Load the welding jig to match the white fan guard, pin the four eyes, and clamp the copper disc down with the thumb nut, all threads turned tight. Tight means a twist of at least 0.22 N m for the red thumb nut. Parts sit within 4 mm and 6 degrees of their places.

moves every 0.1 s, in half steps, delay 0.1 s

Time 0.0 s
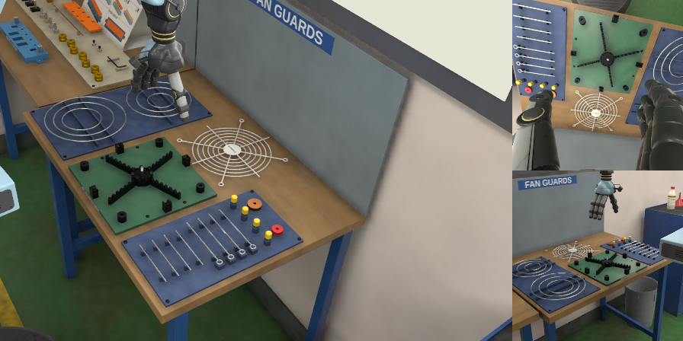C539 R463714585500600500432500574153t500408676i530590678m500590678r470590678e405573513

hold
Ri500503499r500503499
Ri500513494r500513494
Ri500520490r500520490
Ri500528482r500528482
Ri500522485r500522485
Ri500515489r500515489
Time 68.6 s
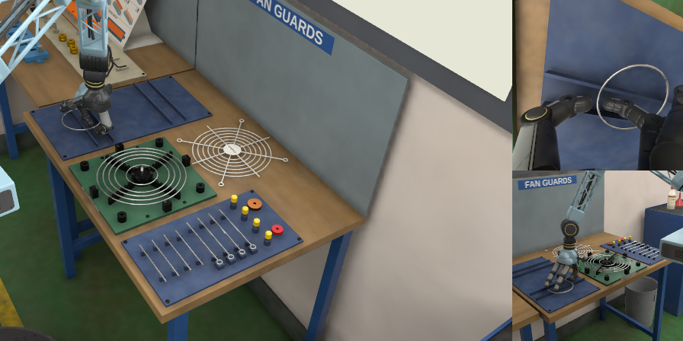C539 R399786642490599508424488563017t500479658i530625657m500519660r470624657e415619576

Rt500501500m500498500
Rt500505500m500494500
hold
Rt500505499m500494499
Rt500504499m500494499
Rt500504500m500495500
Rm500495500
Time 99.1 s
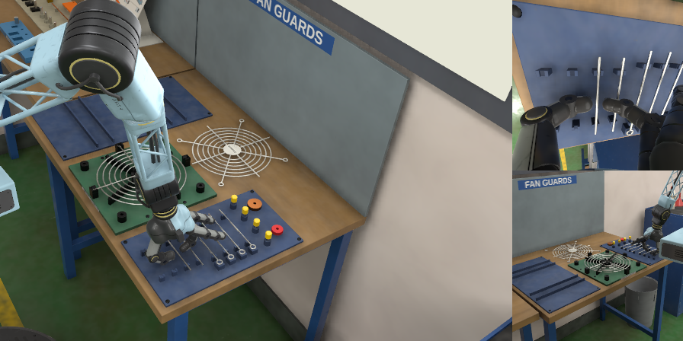C539 R481786511518598513579478557012t500481658i530624657m500516660r470621660e452612459

Rt500504500m500495500
Rt500504500m500495500
Rt500504499m500495500
Rt500504499m500495500
Rt500501499m500500501
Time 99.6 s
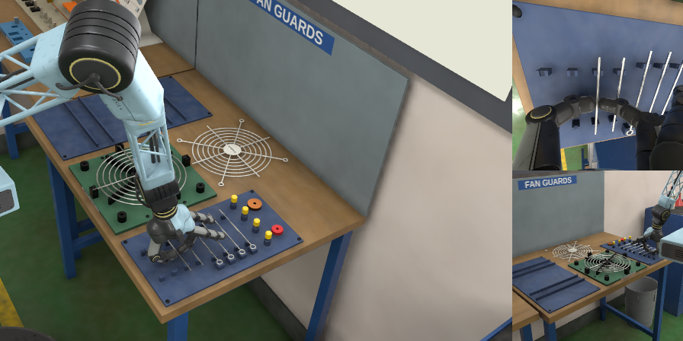C539 R481786511518598513579478557000t500486658i530624657m500510660r470621661e452612459

Rt500504497i500497502m500493495r500502498e500494516
Rt500508494i500493506m500485489r500499501e499488535
R500500500t500512492i500492506m500479485r500495504e499484543
Ri500492506m500481488r500493505e499486543
Rt500510495i500492506m500485493r500492506e500488539
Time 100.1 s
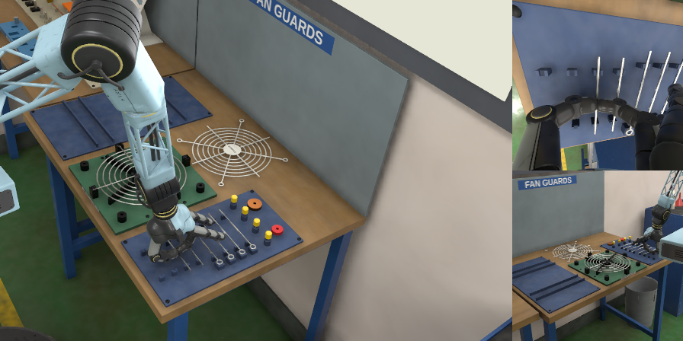C539 R481786511518598513579478557000t500489655i530616663m500507657r470616665e452609466

Rt500506498i500492505m500488494r500493505e501492535
Rt500504499i500492505m500491496r500494504e500494531
Rt500502500i500493504m500495498r500499501
Rt500499501i500499501m500499500r500502498e502498525
Ri500504498r500504497
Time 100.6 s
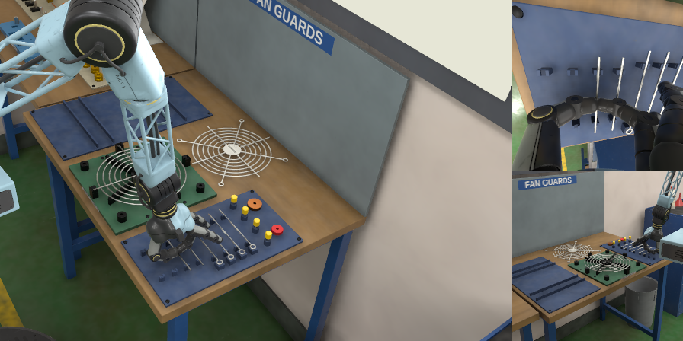C539 R481786510518598513579478557000t500489656i530607670m500507658r470611668e451607473

Ri500507496r500507494e502498525
Ri500506496r500510493
R500502500i500505497e500498523
R500496500
R500486500
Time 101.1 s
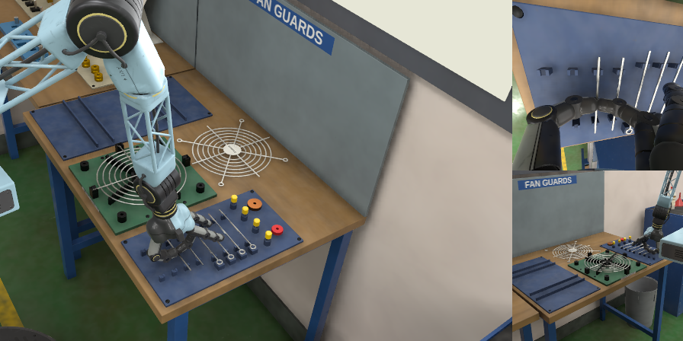C539 R481786511518598513579478557000t500488656i530615665m500507658r470616665e451606479

R500462500t500501500m500498499r500504497
R498440510500494500500m500497499
R493428544500478502500i500500499
R484434579497460503500
R479458614495442503500t500502500i500501499
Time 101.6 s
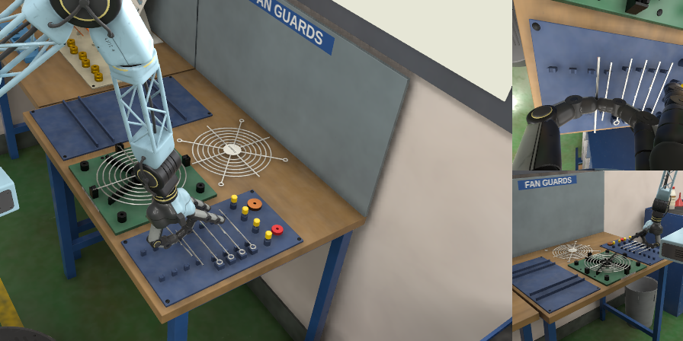C539 R480772518515598515571479568000t500488657i530615664m500507659r470619662e440594490

R474484636495430503500e481492607
R473498646495424505500e492508603
R475500648495424505500m500496498
R472500650493424502500
R470500649496424501500
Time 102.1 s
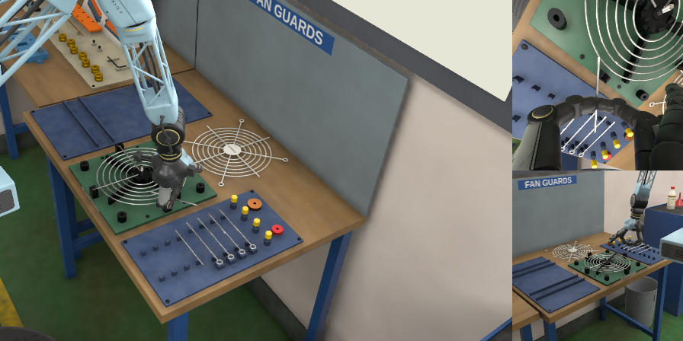C539 R473770554502599515516485598000t500489657i530616664m500507659r470620662e436594517

R472500650496424499500
R473500646496426499500
R473500638496430499500
R475504624496438499500
R483520593499454498500
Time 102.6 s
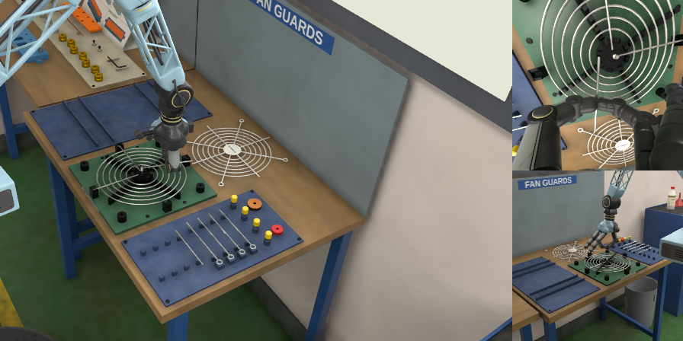C539 R466770589494599510455489588000t500489657i530616664m500507660r470620662e433601538

R489536559499470498500
R495536528500486498500e508530533
R499522510
R500510500
hold
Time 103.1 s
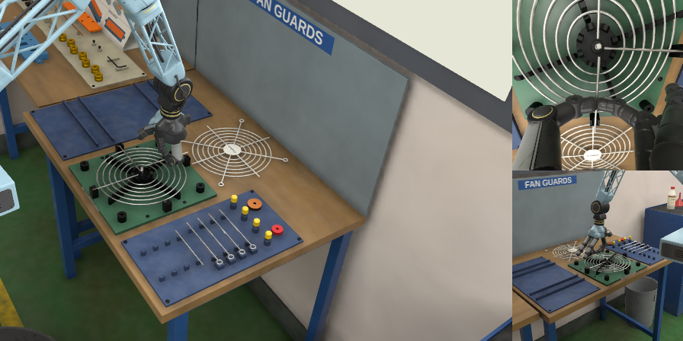C539 R464777598494599508443490581000t500489657i530616664m500507660r470620662e434607545

R500500498500500500500
hold
hold
hold
R498510500500496500500
R496520499
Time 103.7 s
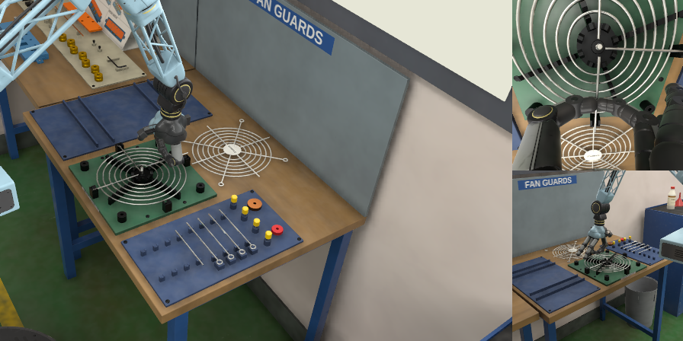C539 R464778597494599508441490580000t500489657i530616664m500507660r470620662e435608545

R498526500500496500500
R500520500
R500512500
hold
hold
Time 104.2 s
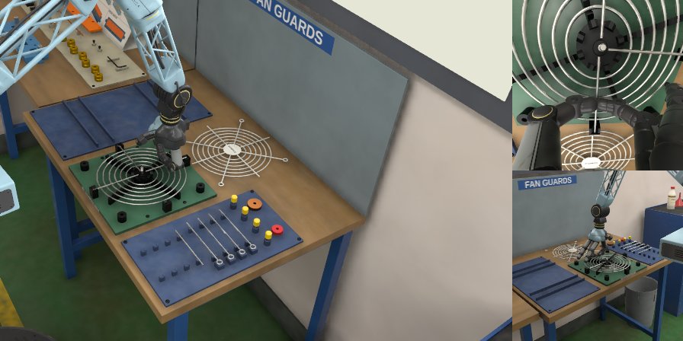C539 R464782597494599508441490580000t500489657i530616664m500507660r470620662e437611547

hold
Rt500501500m500498499
R500502500t500500501m500499500
R500500500t500499500m500501500
hold
R498496500t500498500m500502500
R498496500t500498500m500502500
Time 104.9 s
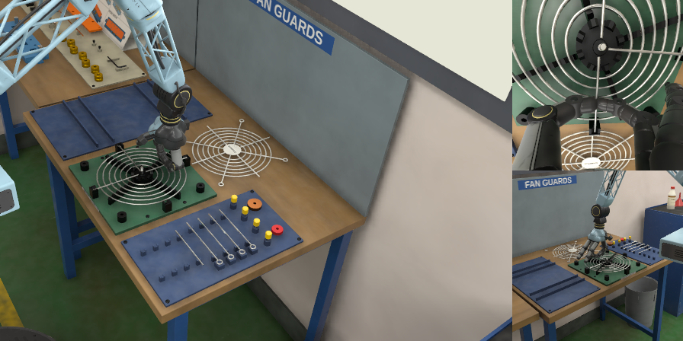C539 R464782597494599508441490580000t500488658i530616664m500508660r470620662e436611547

R500494500t500495500m500506500
R500492500t500491500i500504497m500510500r500503498
R500476500i500506495r500504497
R501456496500502500500t500495500i500507495r500504496
R507426479500512500500i500505496m500503500
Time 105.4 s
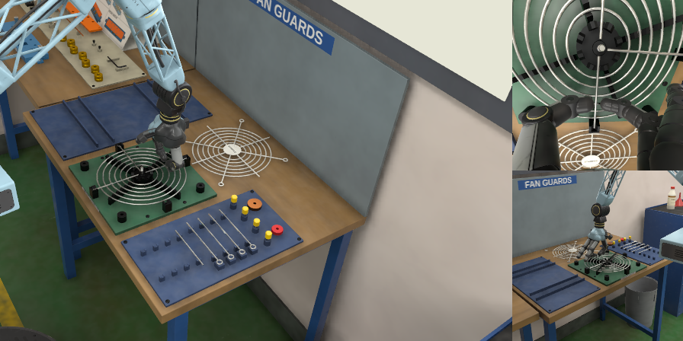C539 R464778597494599508441490580014t500480658i530620661m500517660r470622660e434607545

R514408452501526502500
R526422414503546503500i500501499
R534456383505564503500r500501499
R540486366505574503500
R543496364506576501500
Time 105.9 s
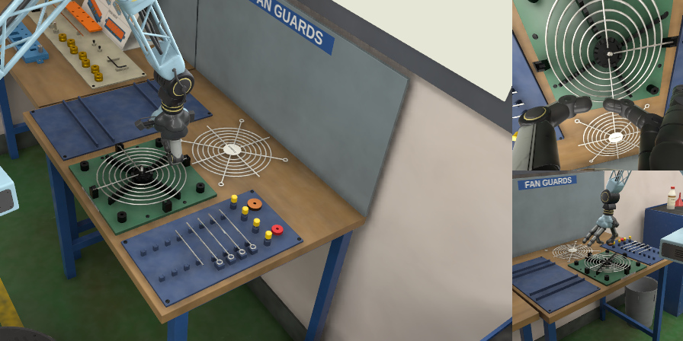C539 R469762579497599513473487595017t500479657i530624657m500519660r470624657e430593526

R541500362504576501500
R539500361504576501500e505484433
R539500363504576499500e503486433
R540500366505574497500e505488431
R538508367505572497500
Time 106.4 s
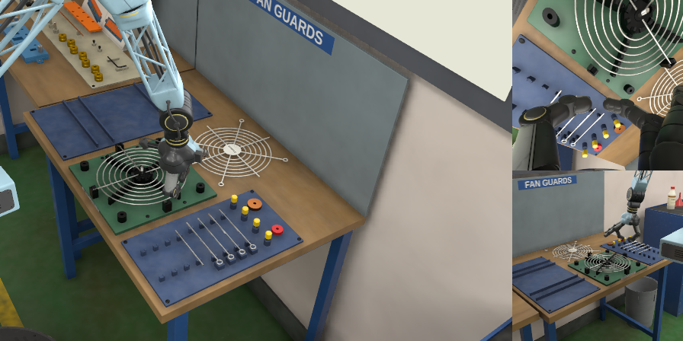C539 R480762544507598517538482591017t500479658i530624657m500519660r470625657e432589508

R538518375503570497500
R530540396503558497500
R522560423500544498500
R512572452500526498500
R508570475499514498500
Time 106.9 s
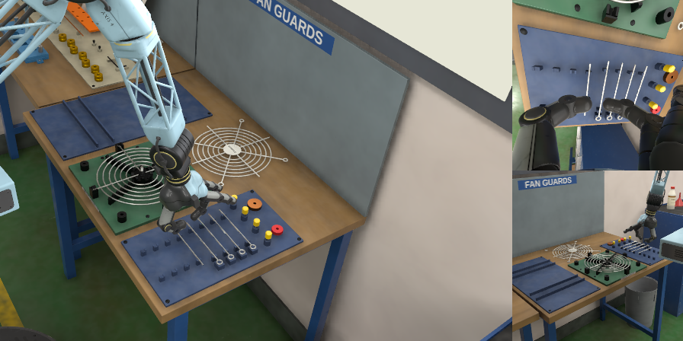C539 R488771518516598514577479560017t500479658i530624657m500519660r470625657e442596493

R502550490
R500528498
R500510500500500500500
hold
hold
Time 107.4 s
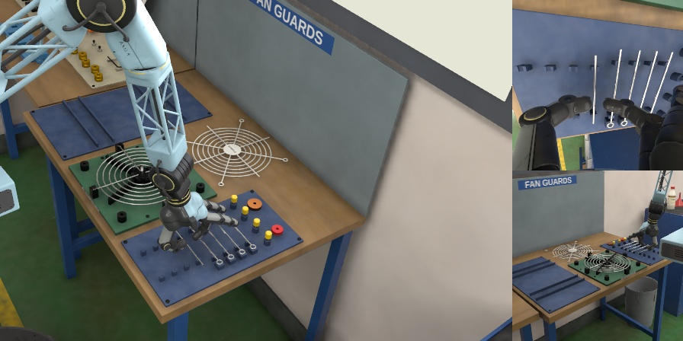C539 R489780516517598513580478557017t500479658i530624657m500519660r470625657e448601490

R500500502
hold
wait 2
R500512500
R500524500
R500530500500498500500
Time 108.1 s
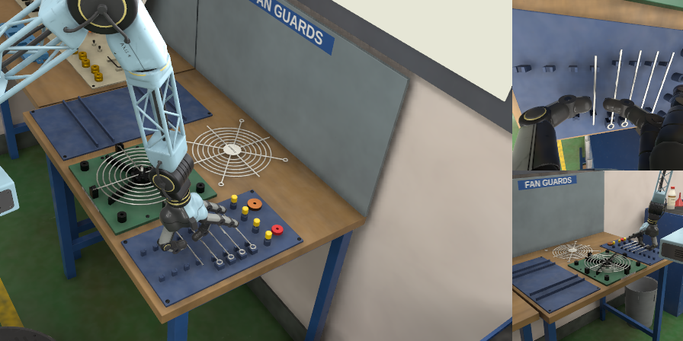C539 R489782516518598513579478557017t500479658i530624657m500519660r470625657e449603490

R500526500
hold
R498506500
R500500500
hold
hold
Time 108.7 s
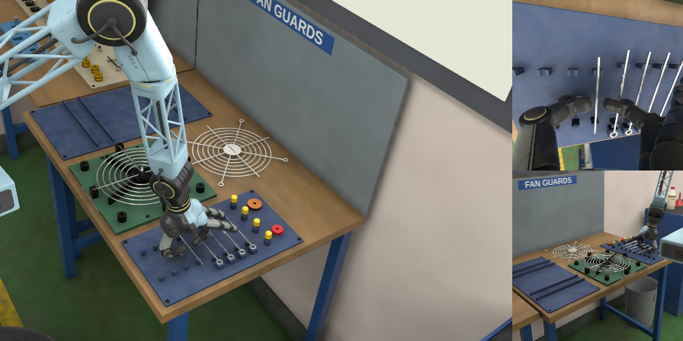C539 R489786516517598513579478557017t500479658i530624657m500519660r470625657e452606489

Rt500504500m500497500
Rt500505500m500495500
hold
Rt500504500m500495500
Rt500503500m500495500
Rt500503500m500495500
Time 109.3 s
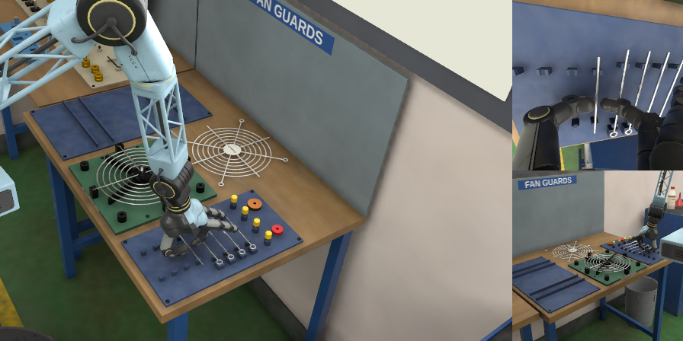C539 R489786516517598513579478557006t500484658i530624657m500513660r470625657e452606489

Rt500504500m500495500
Rt500504500m500496500
R500496500t500504500m500497500
R500490500t500501499m500496498r500499501
R500472500t500501498i500496503m500495497r500496503
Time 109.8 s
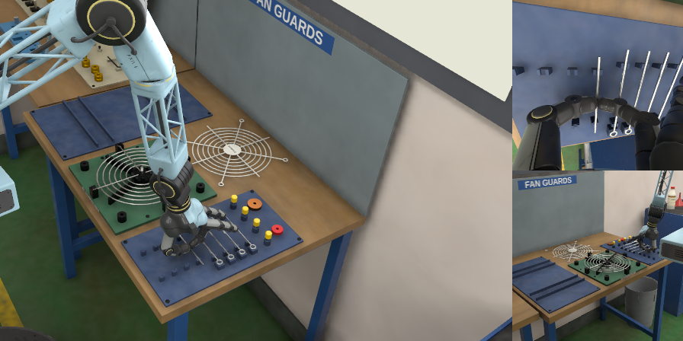C539 R489785516517598513579478557000t500487658i530624657m500508660r470624657e451606489

R500450502t500503498i500495505m500495497r500495504
R489436520i500494505m500494497r500495504
R473438549498500501500t500504498i500494505r500496503
R460448575497500505500t500504498m500493497r500496503
R453468589495500505500t500505498i500495503m500493496r500496503e449470605
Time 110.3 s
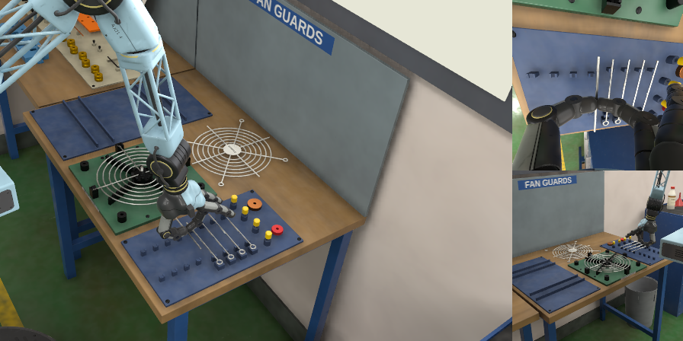C539 R484771524516598512579480558000t500488658i530617664m500507660r470618662e439594501

R450488592495500505500t500505497i500496503m500492495r500497503
R444500597497500505500t500506497i500496503m500491495r500496503
R442500607496500507500i500497502m500490494r500495504e459498603
R443500601494500507500t500507496i500496502m500489493r500494504e459500597
R445500602495500505500e457502590
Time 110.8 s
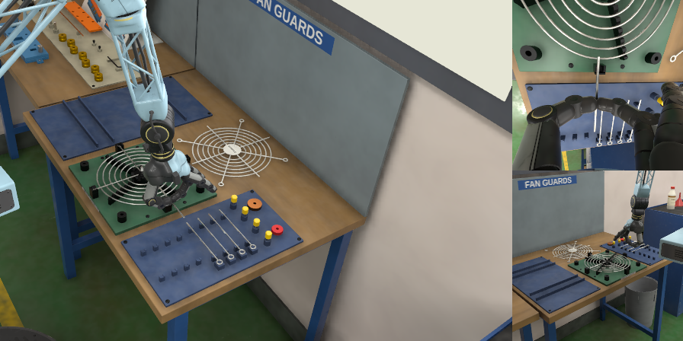C539 R471770548512599508580486558000t500488658i530611668m500507660r470612667e429592525

R442502605497500505500i500497502m500488492r500496503e458504582
R450514592497500505500e471514573
R465530565t500508495i500497502m500486491r500496502e493526562
R480538536500500502500
R492528515t500509494i500497502m500485490r500496502
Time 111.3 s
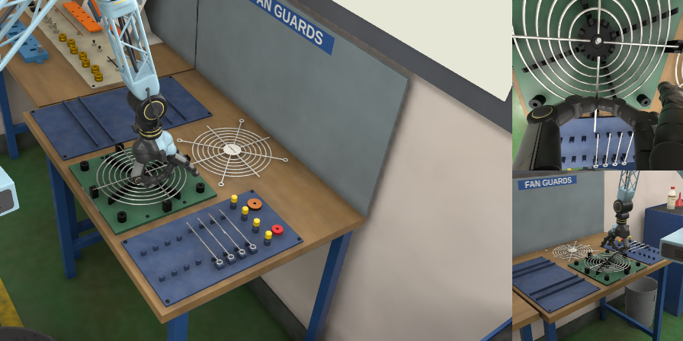C539 R460775567508600505581490558000t500488658i530607670m500507660r470606670e424596543

R497514503t500510494i500497502m500484490
Ri500496502m500484489r500497502
hold
Rt500511493i500497502m500482488r500497502
hold
Rt500512493i500497502m500481487r500497502
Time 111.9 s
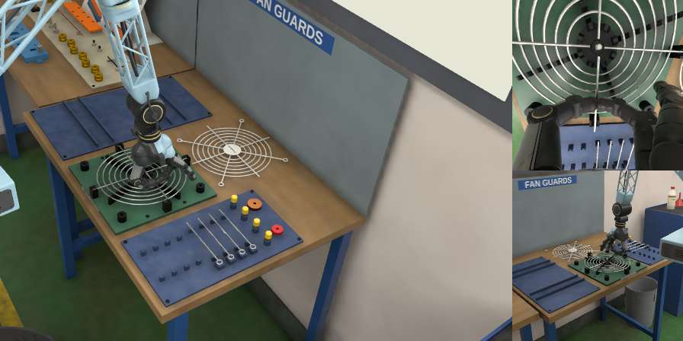C539 R460777568508599506581490558000t500488658i530601674m500507660r470601674e425598543

hold
R500502500t500513492i500497501m500480485r500496502
R500512500i500497501m500479484
R500520500498500500500t500513491i500496501m500478484r500497501
R500524500i500497501r500497501
R500518502
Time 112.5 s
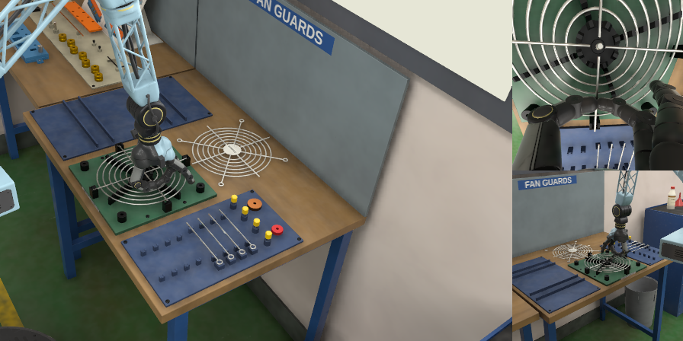C539 R460781568508600505581490558000t500488658i530596675m500507660r470596676e427600545

R500510498
hold
hold
R500502500
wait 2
Rt500509494i500499501m500484489
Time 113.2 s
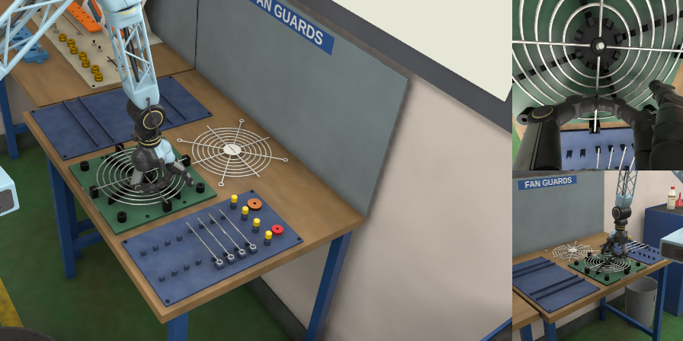C539 R460782568509599506581490558000t500488658i530596675m500507660r470595676e428601546

R500502500t500503498i500499500m500495497
Rt500499500i500499500m500501500
R500500500i500499500
R500498500t500499500i500500501
Rt500498500i500500501m500502500
R500496500t500496500m500504500
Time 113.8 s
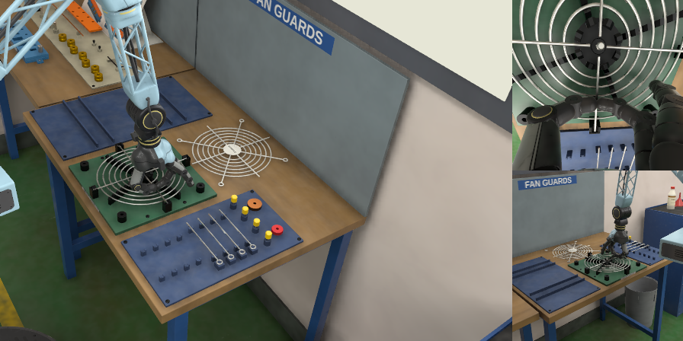C539 R460781568509599506581490558000t500487658i530597675m500508660r470595676e427601546

R500490500t500493500i500510494m500508500r500511494
R500474500t500491500i500515492m500510500r500519489
R503454497t500494500i500523485r500520488
R518428478t500497500i500519487r500518488
R539414452i500513490r500511492
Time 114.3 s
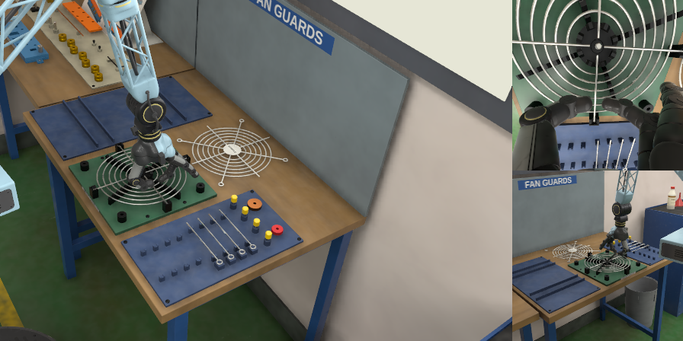C539 R462770565509599505581490558017t500479658i530619661m500518660r470618662e423594541

R563434421r500508493e497458421
R581468399i500503497e522484429
R590494391r500503497e544504431
R590500389e552510425
R588502388i500501499e554514419
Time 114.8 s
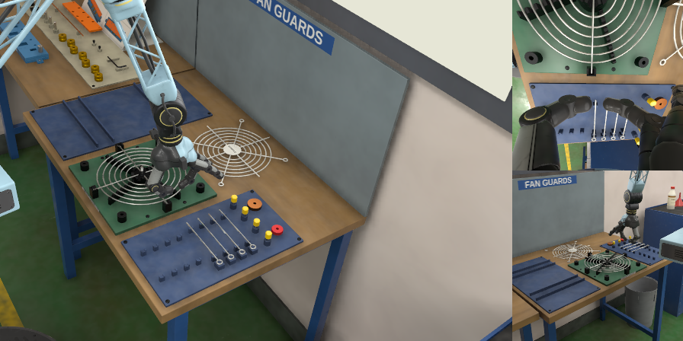C539 R480764543508600505581490558017t500479658i530624657m500519660r470624657e428590522

R588506390502502500500e553520421
R580526403e558532432
R564548419e563546446
R542566447e563554464
R524570471e554554483
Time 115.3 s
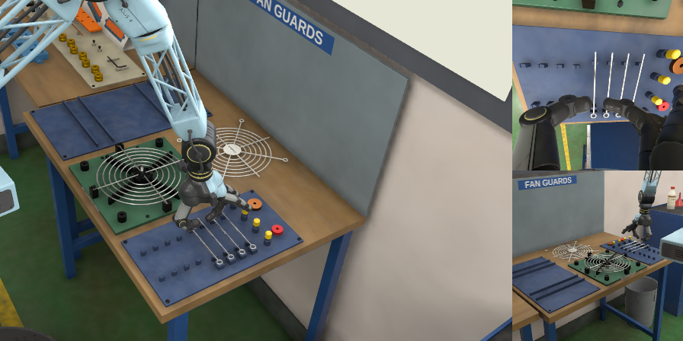C539 R499774520507600506581490558017t500479658i530624657m500519660r470624657e443599506

R509554490e538540495
R500532498e520522501
R498510500e506508501
Re500502500
R500500500
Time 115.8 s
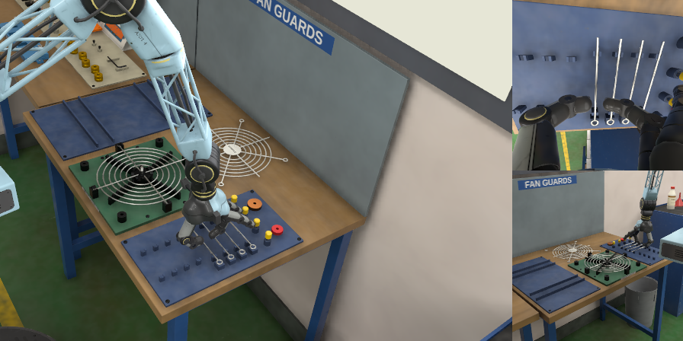C539 R499780519508599506581490558017t500479658i530624657m500519660r470624657e449605505

hold
hold
R500512500500498500500
R500524500498498500500
R500530500
R500526500
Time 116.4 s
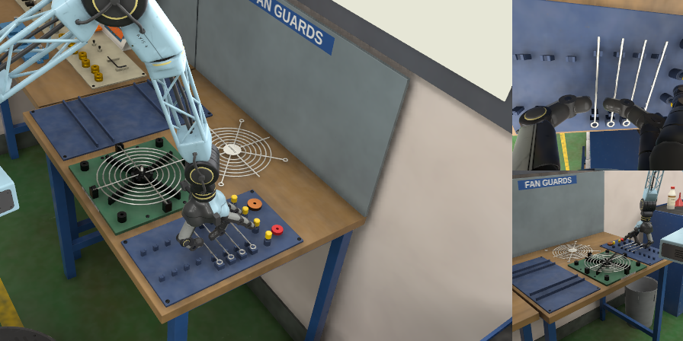C539 R499783519508600505581490558017t500479658i530624657m500519660r470624657e451607506

R500514500
hold
hold
R500500500
hold
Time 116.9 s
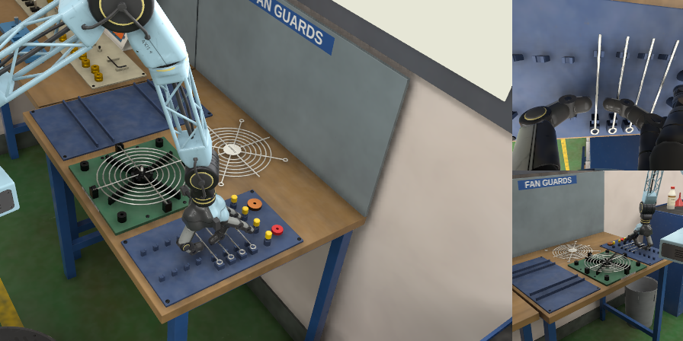C539 R499786519508600505581490558017t500479658i530624657m500519660r470624657e452609506

Rt500504500m500496500
Rt500505500m500495500
Rt500505500m500495500
Rt500504500m500495500
Rt500504500m500495500
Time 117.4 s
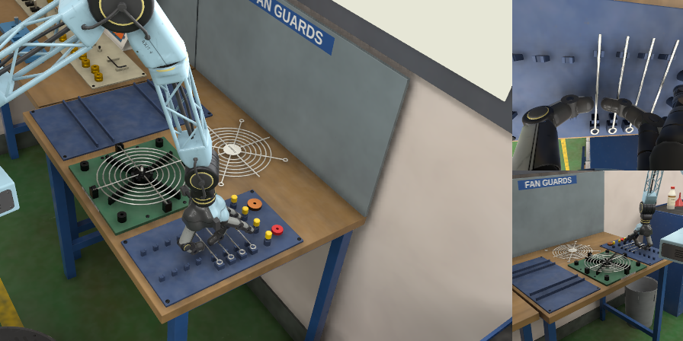C539 R500786519508600505581490558008t500483658i530624657m500514660r470624657e452609506

Rm500495500
Rt500504500m500494500
Rt500504500
R500496500t500505500m500499500
R500492500t500502498i500498502m500495497r500499502
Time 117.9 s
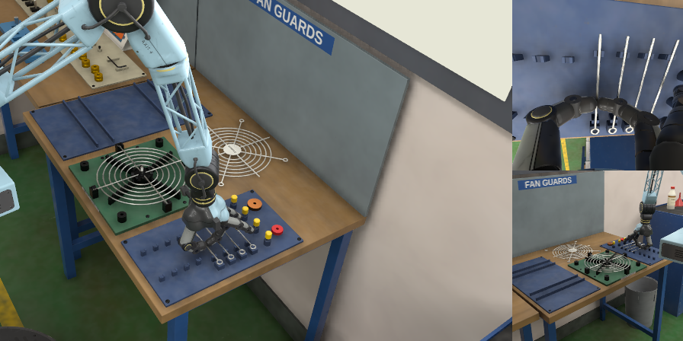C539 R500786519508600505581490558000t500487659i530624657m500508661r470624657e452609506

R500476500i500496503m500494496r500497503
R500458502t500502498i500496504m500493497r500496504
R485438511500506500500t500503498i500495504m500494497r500494505
R456428528501516502500t500504498i500495504m500494497r500494505
R425440551501530502500t500505497i500494505m500493496
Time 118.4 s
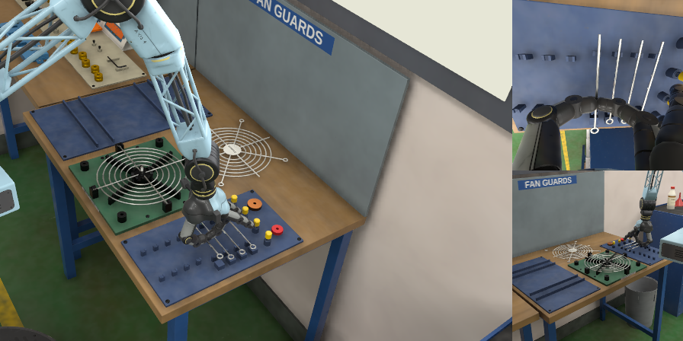C539 R498776520509599505582490556000t500487658i530619661m500507660r470620661e444599508

R400468570503540503500i500495504r500495503
R384492582503546503500t500506497i500495503m500492495r500496503
R382500582504548501500m500491495r500496503
R380500581504548501500t500507496i500497502m500490494r500496503
R380500581503546503500
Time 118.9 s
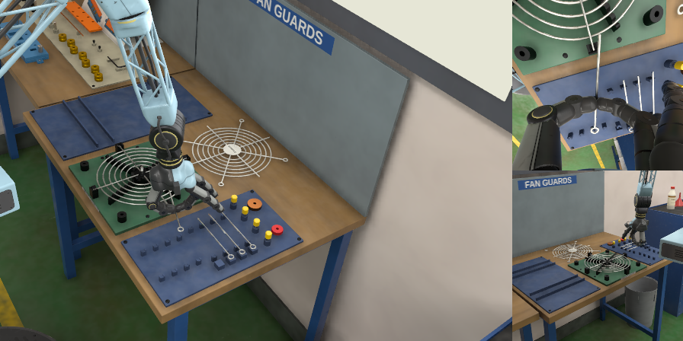C539 R472770538510599505597489522000t500488658i530612667m500507660r470613666e428591525

R385502578503544503500i500497502m500488493r500497502
R395502572504540501500t500508495i500496502m500488492r500497502
R415512559502532500500
R443530539502522500500i500497502m500486491r500497502
R467538523501512502500
